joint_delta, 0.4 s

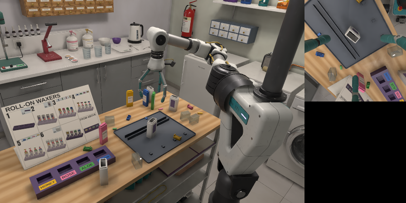R joints 98 112 -80 122 -83 106 131, 237 -477 277, 0 0 -100, 49 87 0, 114, tips 0 -63 200, 55 32 200, -55 32 200. Torso joints 442. Base. Camera 395 517 811, -13 -86 -49, -99 11 6

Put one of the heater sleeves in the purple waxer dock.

R483515470508481460312478t500507499i493495500m508495500 B500500500
